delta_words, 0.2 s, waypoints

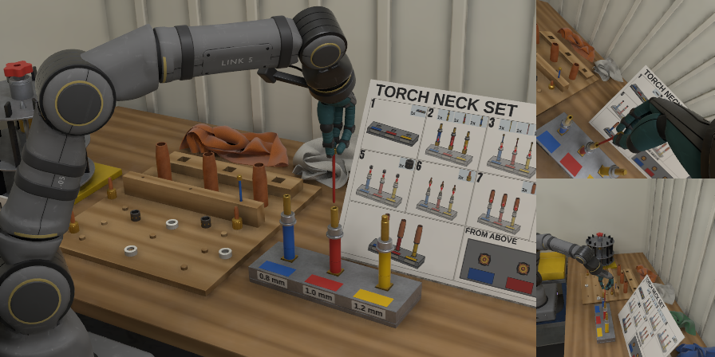R 69 548 1192, -10 99 -5, 50 10 86, 2, tips 13 31 105, 18 47 104, 4 44 103. Base. Camera 792, -2 45 89, 100 5 0

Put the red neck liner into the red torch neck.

R right 1 down 7 near 1 tipaway 0 close 2t499503499i500498499m500499499 B500500500
